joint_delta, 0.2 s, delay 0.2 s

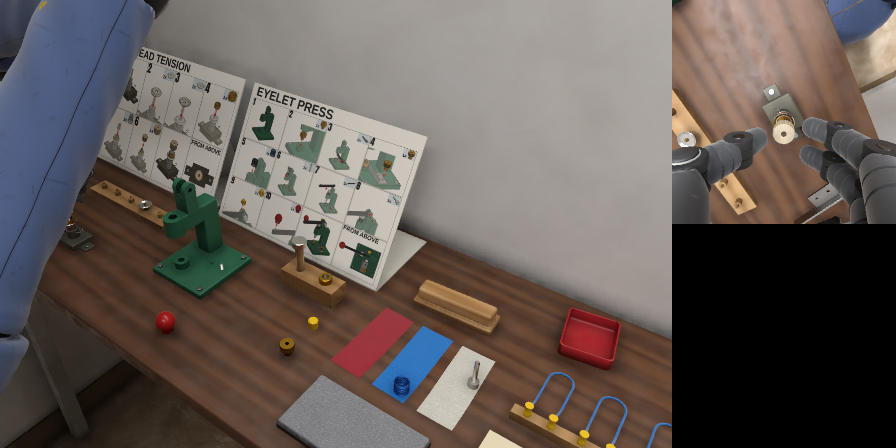R joints 130 -8 -104 101 -61 34 53, 537 305 114, 0 0 -100, -87 49 0, 33, tips 0 -28 177, 15 28 178, -15 28 178. Torso joints 455. Base. Camera 103 -750 763, 63 51 -58, 63 -78 0

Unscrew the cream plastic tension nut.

R495497492503510493510501t500500500i500500500m500500500 B500500500
